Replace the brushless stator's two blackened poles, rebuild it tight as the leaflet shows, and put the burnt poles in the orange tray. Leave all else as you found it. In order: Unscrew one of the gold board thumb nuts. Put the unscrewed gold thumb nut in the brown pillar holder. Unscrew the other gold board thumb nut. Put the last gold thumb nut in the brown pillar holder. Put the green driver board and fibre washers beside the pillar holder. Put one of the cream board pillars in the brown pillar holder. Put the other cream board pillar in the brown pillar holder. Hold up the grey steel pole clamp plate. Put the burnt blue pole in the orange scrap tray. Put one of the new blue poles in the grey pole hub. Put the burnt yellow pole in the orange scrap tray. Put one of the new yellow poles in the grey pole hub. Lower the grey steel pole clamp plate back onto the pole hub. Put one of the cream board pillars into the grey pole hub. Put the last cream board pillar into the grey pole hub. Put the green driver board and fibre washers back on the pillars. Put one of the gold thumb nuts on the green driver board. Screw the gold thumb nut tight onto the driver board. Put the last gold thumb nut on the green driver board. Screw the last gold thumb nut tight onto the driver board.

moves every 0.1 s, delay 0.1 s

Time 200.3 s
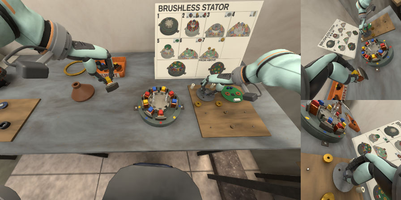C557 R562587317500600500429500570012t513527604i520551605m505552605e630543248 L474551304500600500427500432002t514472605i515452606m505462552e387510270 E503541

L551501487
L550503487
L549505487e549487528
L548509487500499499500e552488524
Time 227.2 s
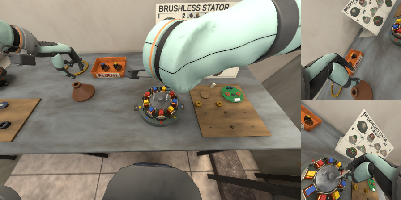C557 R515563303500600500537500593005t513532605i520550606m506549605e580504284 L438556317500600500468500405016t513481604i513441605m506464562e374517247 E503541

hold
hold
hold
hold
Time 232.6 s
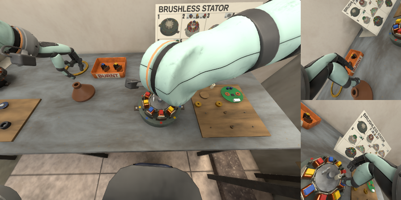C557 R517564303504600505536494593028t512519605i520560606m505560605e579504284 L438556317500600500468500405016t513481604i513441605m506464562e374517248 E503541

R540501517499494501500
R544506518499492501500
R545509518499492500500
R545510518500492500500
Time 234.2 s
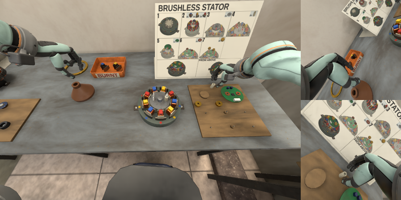C557 R574584329500600500499500600028t512519605i520559606m505560605e627534252 L438556317500600500468500405016t513481604i513441605m506464562e373517247 E503541

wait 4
R499498499
hold
hold
hold
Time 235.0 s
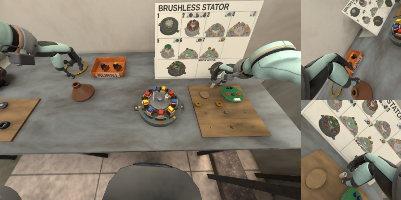C557 R574584329500600500500500600028t512519605i520559606m505560605e627534252 L438556317500600500468500405016t513481604i513441605m506464562e373517247 E503541

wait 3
R500504499
R500508499
R500509499
R501507499
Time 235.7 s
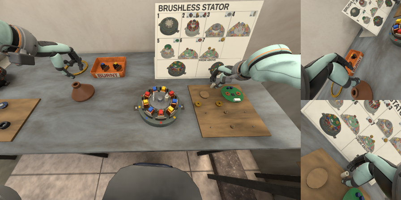C557 R574587329500600500499500600028t512519605i520559606m505560605e627535253 L438556317500600500468500405016t513481604i513441605m506464562e373517247 E503541

R500503499
hold
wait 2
Rt500507500i500494500m500495500
hold
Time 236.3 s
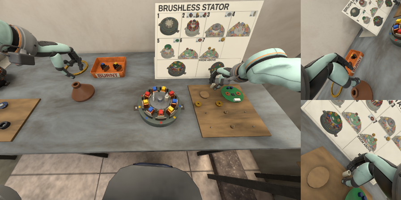C557 R574588329500600500500500600028t512519605i520559606m505560605e627536253 L438556317500600500468500405016t513481604i513441605m506464562e373517247 E503541

Ri500494500m500495500
Rt500506500i500494500m500495500
Rt500506500i500494500m500495500
Rt500506500i500494500m500495500
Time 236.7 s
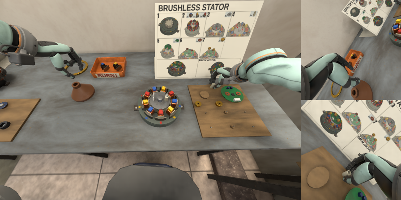C557 R574588329500600500500500600014t513526605i520552606m505553605e627536253 L438556317500600500468500405016t513481604i513441605m506464562e373517247 E503541

Rt500506500i500494500m500495500
Rt500501500i500495500m500495500
Rt501505498i500497499m500498499
Rt501510496i499496498m500497498
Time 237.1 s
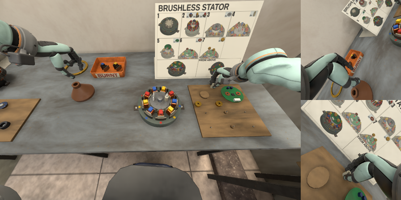C557 R574588329500600500500500600007t512528606i520547606m506549606e627536253 L438556317500600500468500405016t513481604i513441605m506464562e373517247 E503541

Rt502516494i499495497m499496497
hold
Ri498493497m499494497
R500493499t501512496
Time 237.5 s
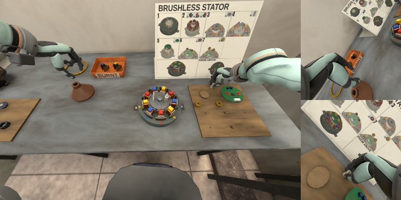C557 R574588329500600500500500600004t513532604i521548606m505550605e627536253 L438556317500600500468500405016t513481604i513441605m506464562e373517247 E503541

R500485499i498492497
R495479497
R486476493500502500500
R474475490500504501500
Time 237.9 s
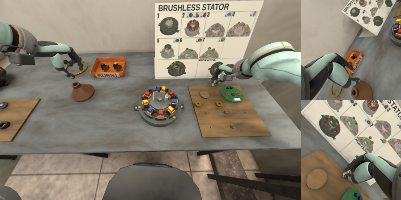C557 R572582328500600500500500600004t512531604i520547605m505549605e626533253 L438556317500600500468500405016t513481604i513441605m506464562e373517247 E503541

R462475486500505500500
R454477483500507500500
R452479482500508500500
R451481481499508500500
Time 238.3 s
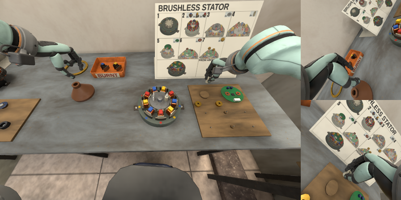C557 R555572322500600500510500600004t512531604i520547605m505549605e618529266 L438556317500600500468500405016t513481604i513441605m506464562e373517247 E503541

R451482481499508500500
R450483481500509500500
R450485480500509500500
R450487480500508501500
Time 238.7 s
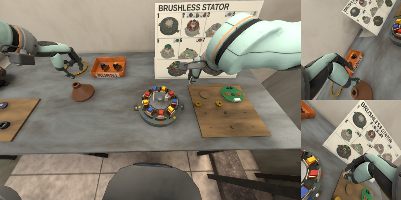C557 R533565314500600500522500597004t512532604i520547605m505549605e599516280 L438556317500600500468500405016t513481604i513441605m506464562e373517247 E503541

R450488481500508501500
R452490481499507501500
R456494482499506500500
R466500486500504500500e459490505
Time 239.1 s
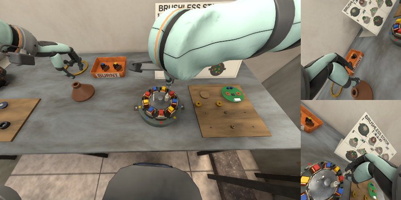C557 R511561306500600500533500594004t512532604i520547605m505549605e574503285 L438556317500600500468500405016t513481604i513441605m506464562e374517247 E503541

R481505492500502501500e478501505
R493505496e491505504
Re498505503
hold
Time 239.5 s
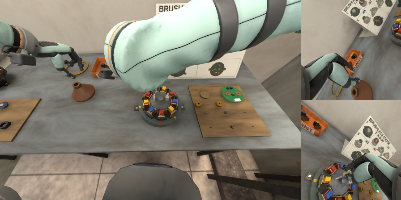C557 R503563304500600500537500593004t512532604i520547605m505549605e568503286 L438556317500600500468500405016t513481604i513441605m506464562e374517248 E503541

hold
hold
R501499499
hold
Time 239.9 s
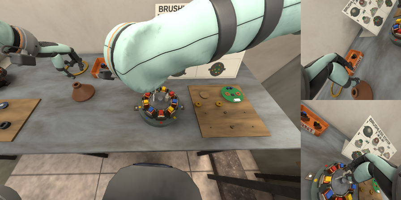C557 R503563304500600500536500593004t512532604i520547605m505549605e568503287 L438556317500600500468500405016t513481604i513441605m506464562e374517247 E503541

R502499499
R502499499
R502499499t503512496i498492497
hold
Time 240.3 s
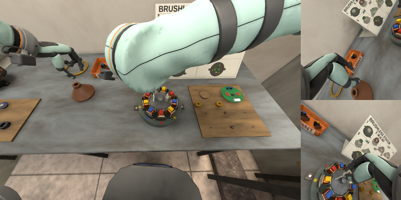C557 R503563304500600500536501593004t512532604i520547605m505549605e568503287 L438556317500600500468500405016t513481604i513441605m506464562e374517247 E503541

hold
hold
hold
hold
R500499498502501500500
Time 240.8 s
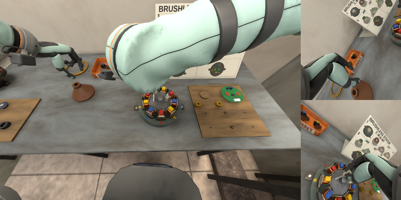C557 R503563304500600499536501593004t512531604i521547605m505549605e568504287 L438556317500600500468500405016t513481604i513441605m506464562e374517247 E503541

R499499496505501500500
R499499495505500500500e494492496
R500500497e495493496
R501501498501500500500e497497498
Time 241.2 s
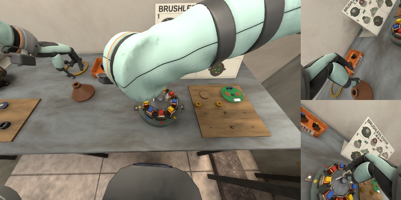C557 R503564303500600505537495593004t512531604i521547605m505549605e566500285 L438556317500600500468500405016t513481604i513441605m506464562e374517247 E503541

R501502499
R501504499
R501504499
R501504499
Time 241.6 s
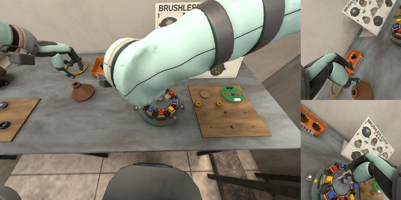C557 R503565303500600505537495593004t512531604i521547605m505549605e565500285 L438556317500600500468500405016t513481604i513441605m506464562e374517247 E503541

R501503499
R501504499
R501504499
R501504499
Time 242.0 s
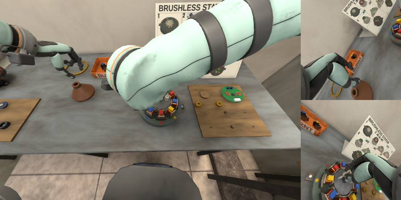C557 R503568303500600505537495593004t512531604i521547605m505549605e564501286 L438556317500600500468500405016t513481604i513441605m506464562e374517247 E503541

R501504499
R501504498
R501504498
R501504499
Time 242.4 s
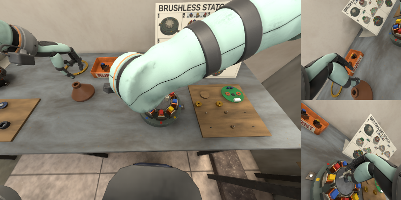C557 R503570303500600506537495593004t512531604i520547605m505549605e564503286 L438556317500600500468500405016t513481604i513441605m506464562e374517247 E503541

R501504499
R501504499
R501504499
R501504499
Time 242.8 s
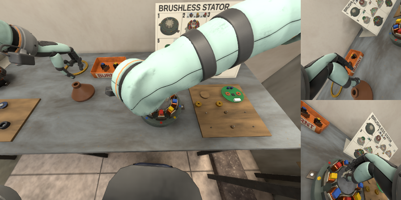C557 R503573303500600505537495593004t512531604i521547605m505549605e563504287 L438556317500600500468500405016t513481604i513441605m506464562e374517247 E503541

R501503499
R501503499
R501504499
R500503499
